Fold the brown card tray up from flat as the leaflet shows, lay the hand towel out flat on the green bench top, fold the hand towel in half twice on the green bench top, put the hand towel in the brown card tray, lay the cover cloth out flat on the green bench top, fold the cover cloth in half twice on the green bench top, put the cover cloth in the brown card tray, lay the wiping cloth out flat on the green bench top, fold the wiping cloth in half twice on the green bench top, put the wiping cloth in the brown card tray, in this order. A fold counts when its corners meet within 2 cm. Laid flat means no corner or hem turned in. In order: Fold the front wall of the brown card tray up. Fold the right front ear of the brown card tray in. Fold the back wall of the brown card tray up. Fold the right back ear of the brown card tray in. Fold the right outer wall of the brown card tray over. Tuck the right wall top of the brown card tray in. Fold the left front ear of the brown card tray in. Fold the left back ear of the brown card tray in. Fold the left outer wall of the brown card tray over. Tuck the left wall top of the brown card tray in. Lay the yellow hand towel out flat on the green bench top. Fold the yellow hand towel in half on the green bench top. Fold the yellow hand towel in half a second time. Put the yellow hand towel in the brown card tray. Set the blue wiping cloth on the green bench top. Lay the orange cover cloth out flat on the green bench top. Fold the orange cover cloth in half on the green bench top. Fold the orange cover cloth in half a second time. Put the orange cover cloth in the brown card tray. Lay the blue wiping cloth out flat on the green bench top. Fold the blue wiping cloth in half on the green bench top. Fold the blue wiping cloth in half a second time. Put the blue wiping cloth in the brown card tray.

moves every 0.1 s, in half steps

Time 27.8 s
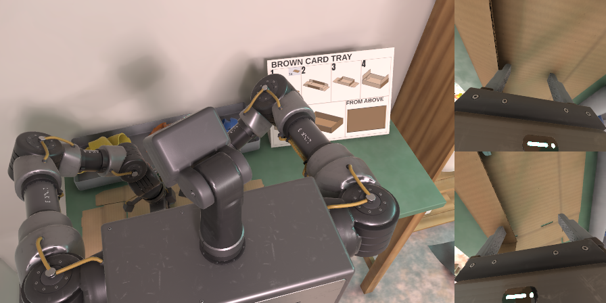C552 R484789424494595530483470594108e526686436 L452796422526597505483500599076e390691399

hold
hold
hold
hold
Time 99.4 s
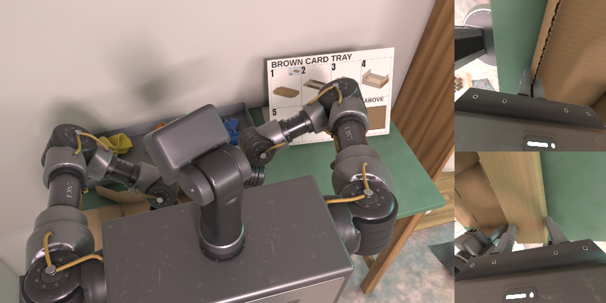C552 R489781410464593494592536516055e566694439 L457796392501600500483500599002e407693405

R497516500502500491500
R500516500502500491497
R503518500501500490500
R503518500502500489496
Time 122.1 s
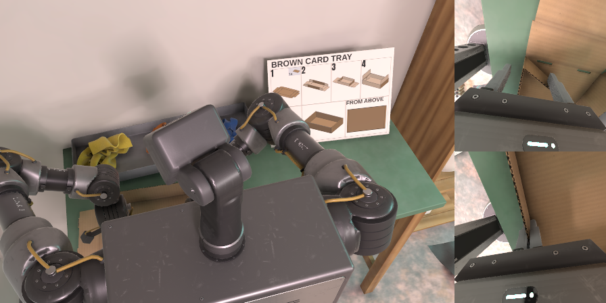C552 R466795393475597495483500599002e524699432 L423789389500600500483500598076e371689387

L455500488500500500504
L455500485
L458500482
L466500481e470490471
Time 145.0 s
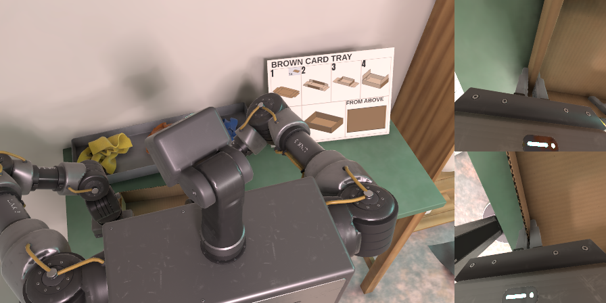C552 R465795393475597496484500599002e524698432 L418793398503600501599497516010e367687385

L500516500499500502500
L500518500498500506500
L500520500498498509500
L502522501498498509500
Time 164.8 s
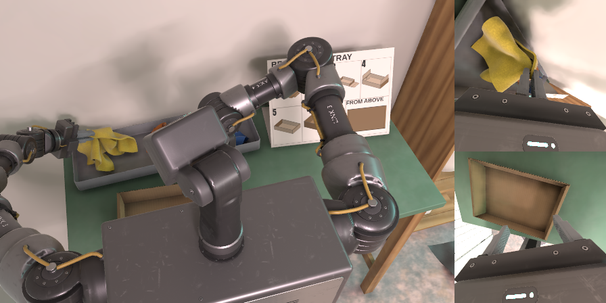C552 R477752419474597504577518561089e545665442 L387763477552558562537419545006e362695376

R501476514510486522500 L502410491508498494500
R501474517512486523500 L505404491508498494500
R500474518512486526500 L505396491509498492500
R499472520513484527500e577514500 L508390491511498491500
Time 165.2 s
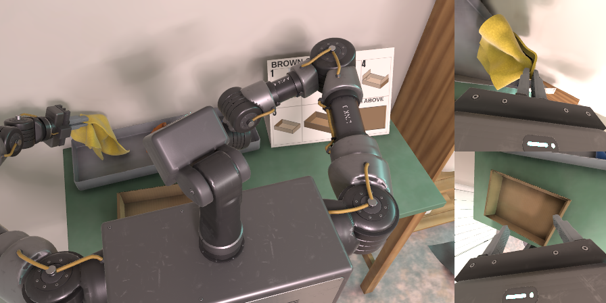C552 R477747423458590508567525570089e557667443 L388743476553552567533415540006e354686369

R500472518515484529500 L511390488512496489500
R502470523518484531500 L515382486512494489500
R503474524518484531500 L517386480511494491500
R502468525521484531500 L516376482514494491500
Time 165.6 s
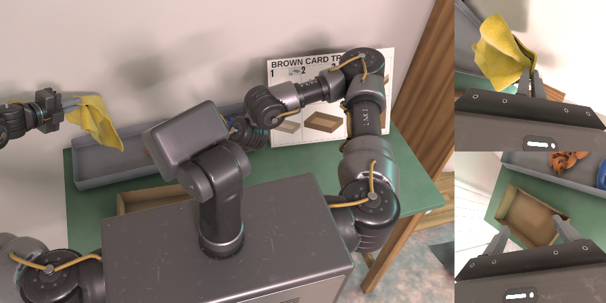C552 R477741428439578513553528580089e574672441 L391720473553543573526410534006e348678360

R500468524521484531500 L517382480511494491500
R499468526522486530500 L518388479509494492500
R500468527523486531500 L523390477508496494500
R502468525523488531500 L524398473507496495490
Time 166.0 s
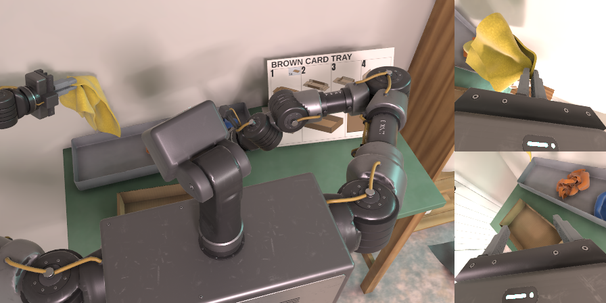C552 R476735432425564516540525588089e590682436 L394700469552536577520407530006e344672353

R502470525522490530500 L525402469507496495500e489462470
R500472524522492527500 L527410465507496495500
R500474521520492526500e539538473 L525418466505496497500
R499472520522492524500 L526424467505496497500
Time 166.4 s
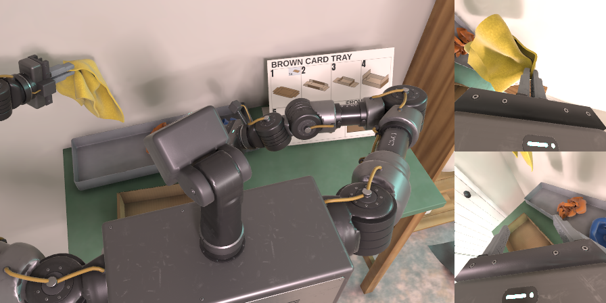C552 R477729437413546519530518594089e600691430 L399681462551532580517405527005e342665348

R500478516520494523500 L525434466505496497500
R501480514518496521500 L523442467505498497500
R501480514515496519500 L521444470505498497500
R501482514515496516500 L517454475503498497500
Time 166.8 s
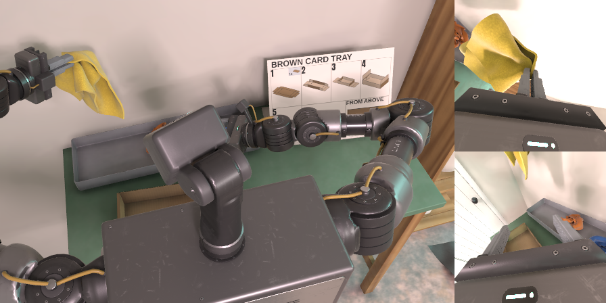C552 R477724441407529521524509597089e605697426 L404668455549528583515404524005e341661344

R499484513514498515500 L517458478503498497500
R499486510512498513500 L517460478503498497500
R501486508511498512500 L516464482
R502488507511500512500 L511476488
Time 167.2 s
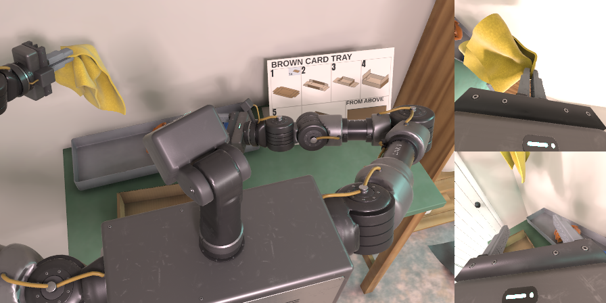C552 R477721443404519522522502597089e606700423 L407660451548526584513404523005e341658342

R502490507509500511500
R500494506 L503500500501500498500
hold
hold
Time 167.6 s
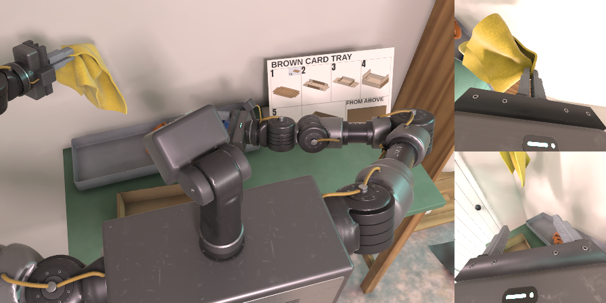C552 R477720444404514522522500597089e607702422 L408660451548526584513403523005e341657342

hold
hold
hold
hold
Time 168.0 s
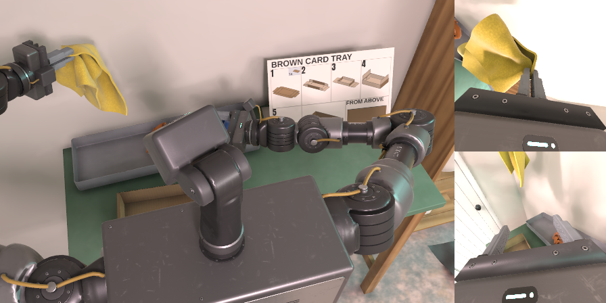C552 R477720444404514522522500597089e607702422 L408660451548526584513403523005e341657342

hold
hold
hold
hold
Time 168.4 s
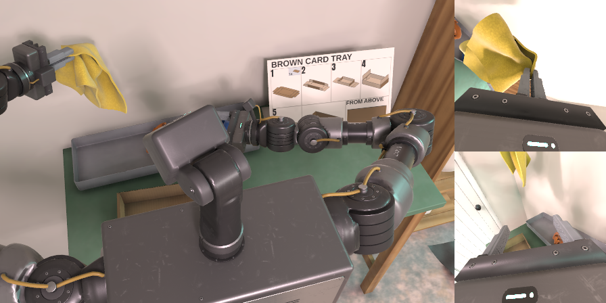C552 R477720444404514522522500597089e607702422 L408660451548526584513403523005e341657342

R486496501502500501503
R470492503500500503496
R455488506
R447484509500500500495 L497500500
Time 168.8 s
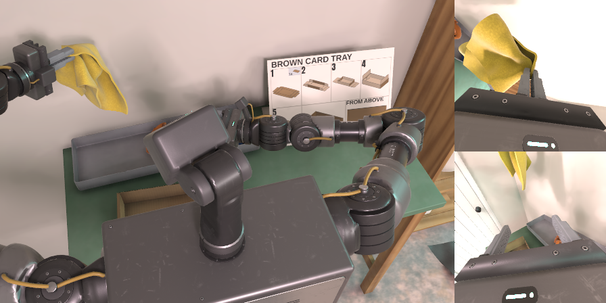C552 R471719445403513522522500598082e602703425 L408660451548526584513403523005e341657342

R434480512502500501500e439496534
R423478512500500503496
R413476515500500503500
R408474518500500503496
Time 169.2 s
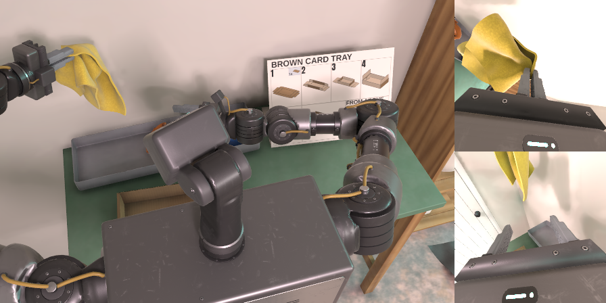C552 R455714448403512522522500598074e588703431 L408660451548526584513403523005e341657342

R409474516
R417480513500500503500
R430480508
R441480507502502501496
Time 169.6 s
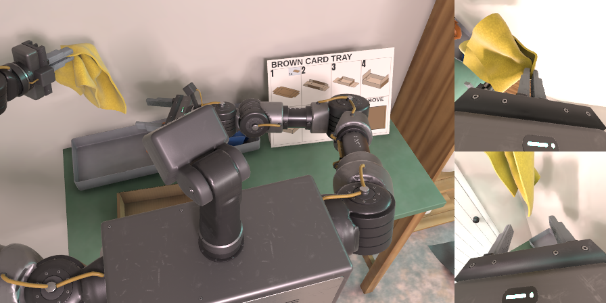C552 R438710450403510521522500598070e571703436 L408660451548526584513403523005e341657342

R454484505502502501500
R464490505
R480496504
R493498502
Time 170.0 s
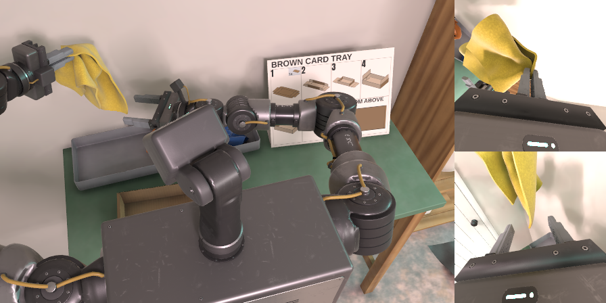C552 R432708451403509522522500597070e563702437 L408660451548526584513403523005e341657342

hold
hold
hold
hold
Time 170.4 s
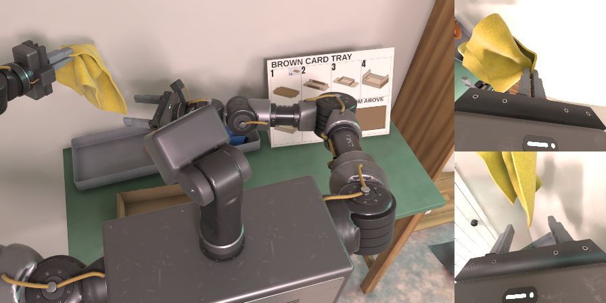C552 R432708451403509522522500597070e563702437 L408660451548526584513403523005e341657342

R501500498
hold
hold
hold
